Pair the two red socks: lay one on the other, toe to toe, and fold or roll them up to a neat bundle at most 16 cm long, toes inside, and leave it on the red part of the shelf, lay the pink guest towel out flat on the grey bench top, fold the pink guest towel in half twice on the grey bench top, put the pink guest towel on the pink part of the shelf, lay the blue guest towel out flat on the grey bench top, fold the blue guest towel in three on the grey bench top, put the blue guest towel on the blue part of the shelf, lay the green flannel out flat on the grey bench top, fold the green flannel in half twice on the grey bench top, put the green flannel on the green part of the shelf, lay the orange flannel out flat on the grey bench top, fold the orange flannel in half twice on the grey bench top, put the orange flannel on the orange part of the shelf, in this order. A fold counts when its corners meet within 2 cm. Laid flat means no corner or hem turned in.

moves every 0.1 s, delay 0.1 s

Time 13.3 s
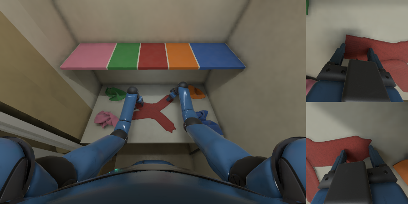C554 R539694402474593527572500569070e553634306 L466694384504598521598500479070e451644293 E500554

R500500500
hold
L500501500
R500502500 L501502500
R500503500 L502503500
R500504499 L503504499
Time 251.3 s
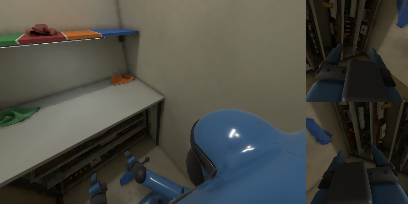C540 R454700333452562562462421549085e556658265 L410701299452562562538579452085e452658184 E461540

R500507500 L500507500
R500503500
hold
hold
hold
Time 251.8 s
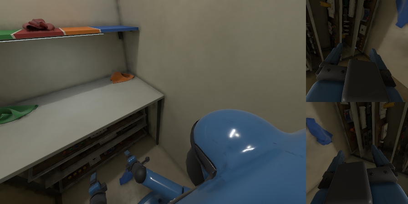C540 R454700333452562562462421549085e556657265 L410700299452562562538579452085e452657184 E461540

E507502
E529511
E561523
E592535
E611542
E612542
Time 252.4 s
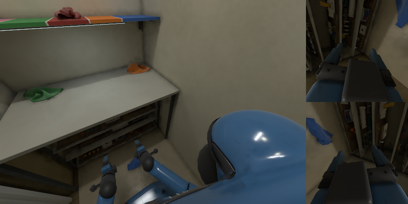C546 R483698342470562573476421557085e562655249 L432698321470562573523579443085e441655199 E477546

E593535
E560523
hold
hold
hold
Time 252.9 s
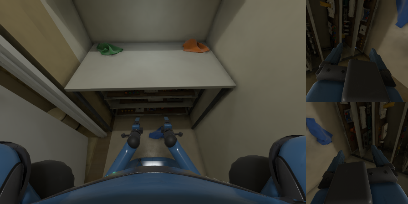C554 R526696341500562579500421562085e564653225 L470696341500562579500579438085e432653225 E500554

hold
hold
hold
R506498497498501501497 L502503500497500500497
R514497495495503502491 L504506500494500500492
R521496493492504504500 L506509500490500501500
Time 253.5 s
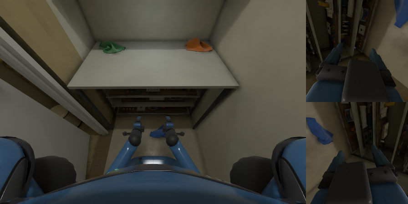C554 R530695340501565576503424565085e563652223 L472697341501565576500576435077e433653227 E500554

R525494492490505505485 L508511499487501501493
R527494491489506505500 L512513499486501501500
R526494490488507505494 L514514500485501501494
R524495490487507505500 L516514500484501500500
R522495490487507506496 L517514500484501500495
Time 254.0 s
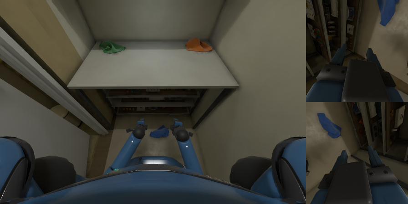C554 R543692335502580561518440578064e557652221 L478704341501583556497556417064e439656238 E500554

R519495490488507505500 L518515500484501501500
R516496490488507505500 L519516500484501501497
R513497491488508504500 L521517500484501501500
R511497491488509503500 L523517500484502500497
R510497491488509503500 L526517499484502500500
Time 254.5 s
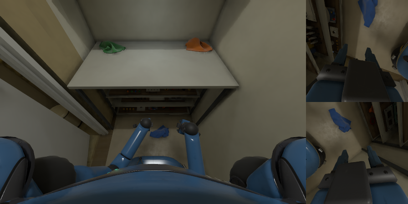C554 R552690329501591541535461585060e552654227 L490713341500596529494529404053e449656255 E500554

R509496491489509503500 L527517499485502500500
R508497492490508503500 L528516500486502500500
R505498492490508503500 L527515500486502500497
R503498494492506502500 L522512500489501500500
R501499496494504501500 L516509501492501500500
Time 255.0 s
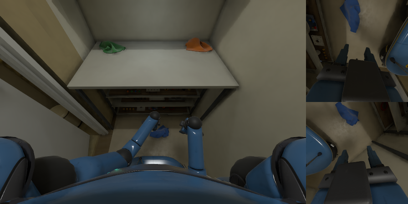C554 R555688325500597524549479585060e551655235 L504722341500600504491504400050e461651272 E500554

R500499498 L509505500
hold
L500500500
hold
B501500500
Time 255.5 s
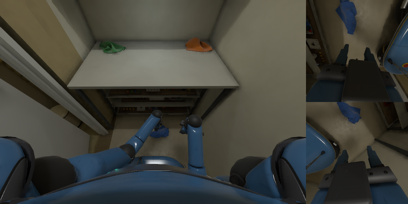C554 R555688324501598521550482584060e552656236 L506724341500600500490500400050e463650275 E500554

B505497500
B513492500
B521486500
B528481500
B534477500
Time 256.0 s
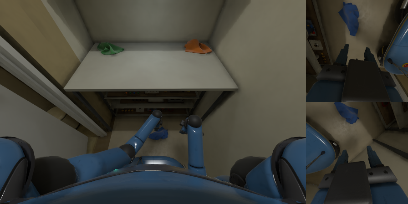C554 R555688325501598521550481584060e552656236 L506724341500600500490500400050e463650275 E500554

B537475500
B538475499
B536476499
B532478500
B527482500
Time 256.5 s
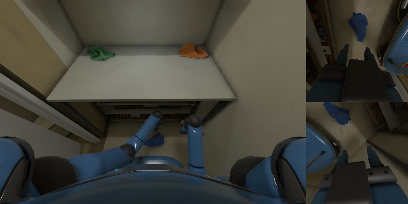C554 R555688324500598521550482584060e551656236 L506724341500600500490500400050e463650275 E500554

B520487500
B511493500
hold
hold
hold
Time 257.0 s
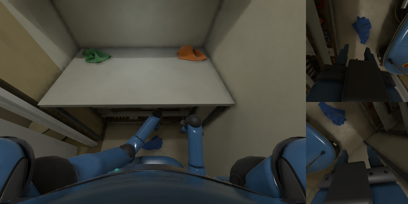C554 R555688325501598521550482584060e552656237 L506723341500600500490500400050e463650276 E500554

hold
hold
R500501500 L500501500
R500503500e500503500 L500503500e500503500
R500507500e500508500 L500507500e500508500
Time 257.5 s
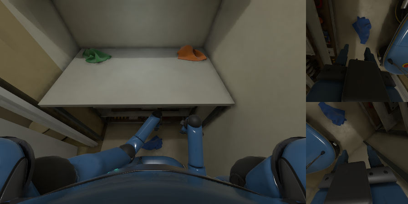C554 R555688325501598521550481584060e552656236 L506724341500600500490500400050e463650276 E500554

R500511500e500512500 L500511500e500513500
R500514500e500516500 L500515500e500516500
R500518500e500519500 L500518500e500519500
R500522500e500520499 L500522500e500520500
R500526500e500520498 L500525500e501520501
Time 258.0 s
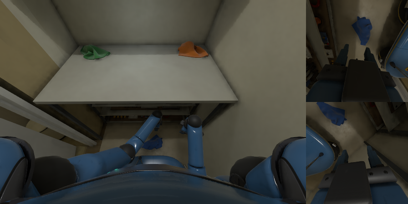C554 R555689325501598521550481584060e552656236 L506724341500600500490500400050e463650276 E500554

R500524499e500520498 L500524500e500520501
R500520499e500520500 L500520500e500521500
R500520500e500520500 L500520500e500521500
R500520501e500521501 L500520500e500521500
R500520500e500521501 L500520500e500521500
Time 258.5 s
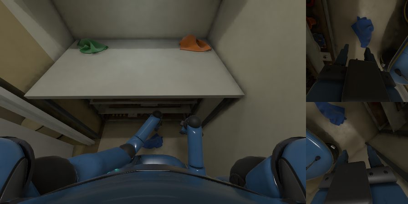C554 R555690324501598521550482584060e552656236 L506725341500600500490500400050e463650276 E500554

R500520500e500521500 L500520500e500521500
R500521500e500521500 L500521500e500521500
R500520500e500521500 L500520500e500521500
R500520500e500521500 L500521500e500521500
R500521500e500521500 L500522500e500521500
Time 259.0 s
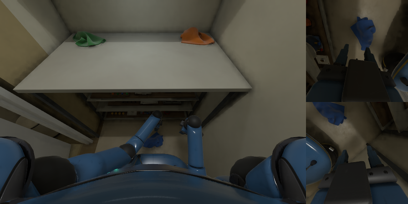C554 R555690325501598521550481584060e552656236 L506725341500600500490500400050e463650276 E500554

R500521500e500521500 L500521500e500521500
R500519500e500521500 L500519500e500521499
R500520500e500521500 L500520499e500521499
R500522500e500521500 L500521499e500521500
R500521500e500521500 L500520500e500521500
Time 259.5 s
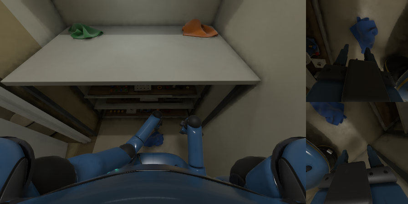C554 R555690325501598521550482584060e552656236 L506725341500600500490500400050e463650276 E500554

R500520500e500521500 L500520500e500521500
R500520500e500521500 L500520500e500521500
R500520500e500521500 L500521500e500521500
R500520499e500521500 L500520500e500521500
R500520500e500521500 L500520500e500521500
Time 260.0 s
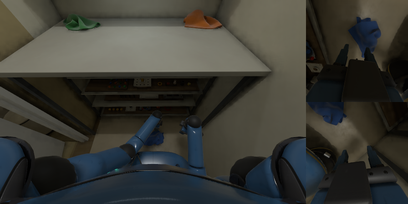C554 R555690324501598521550481584060e552656236 L506725341500600500490500400050e463650276 E500554

R500521500e500521500 L500520500e500520500
R500520500e500520500 L500520500e500520500
R500519500e500520500 L500520500e500520500
R500520500e500520500 L500520500e500520500
R500520500e500520500 L500520500e500520500
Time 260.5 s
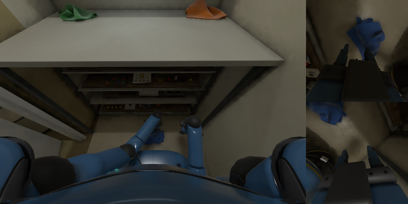C554 R555690325501598521550481584060e552656236 L506725341500600500490500400050e463650276 E500554

R500517500e500520501 L500517500e500520500
R500513500e500520502 L500513500e499520499
R500510500e500515502 L500509500e499515499
R500506500 L500506500
hold
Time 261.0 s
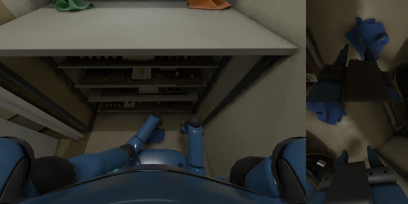C554 R555688324501598521550481584060e552656236 L506724341500600500490500400050e463650275 E500554

hold
hold
hold
L500501500500503500500
L500502501500507500500
L500502502500511500500
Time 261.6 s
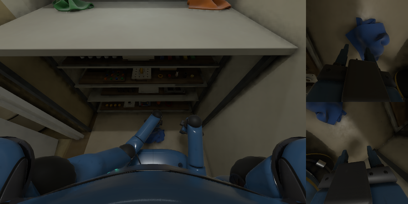C554 R555688325501598521550481584060e552656236 L506724341500600500487500401050e463650276 E500554

L501502502500514500500
L501503502500516500500
L501503502500518500500
L501503503500518500500
L501503503500518500500
